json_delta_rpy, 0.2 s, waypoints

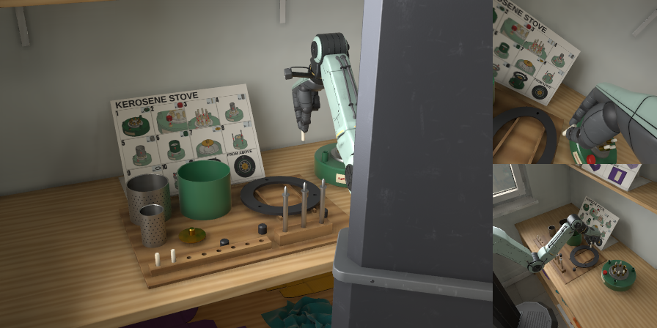R 592 283 220, -1 0 -100, 90 43 -1, 0, tips 19 44 148, 22 67 151, 8 54 76, -14 51 67. Base. Camera -787 89 721, 88 23 -41, 24 -97 -2

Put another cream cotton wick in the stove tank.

{"arm": {"position": {"x": 48.1, "y": -23.3, "z": -0.1}, "rotation": {"roll": -0.4, "pitch": -0.3, "yaw": -4.5}, "thumb": {"thumb_x": 1.3, "thumb_y": 10.7, "thumb_z": -3.4}, "index": {"index_x": 2.0, "index_y": -10.8, "index_z": -3.2}, "middle": {"middle_x": 0.0, "middle_y": -0.4, "middle_z": 0.1}, "ring": {"ring_x": 0.0, "ring_y": -0.8, "ring_z": 0.6}}}
